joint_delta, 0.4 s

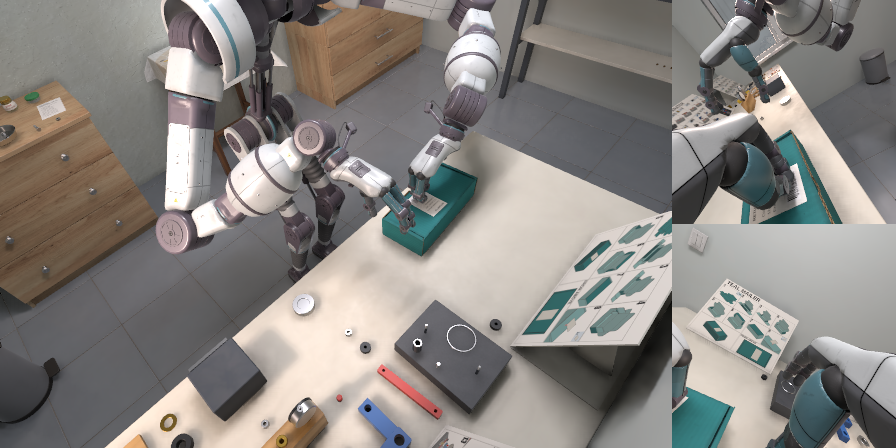R joints 29 40 -21 140 6 -83 49, 593 -206 181, 38 3 -92, 92 -11 37, 99, tips 21 -2 153, 30 117 155, 6 117 155. L joints 87 43 -86 110 94 -46 -34, 571 -26 89, 0 -13 -99, 2 99 -13, 0, tips 20 -55 151, 29 -65 155, 6 -62 152. Torso joints 511. Base. Camera 946 -709 907, -47 44 -77, 76 64 -10

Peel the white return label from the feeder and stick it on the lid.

R500499499499499500500501t500500500i500500500m500500500 L519537521521540474484500t501509502i501494500m500491502 B500500500
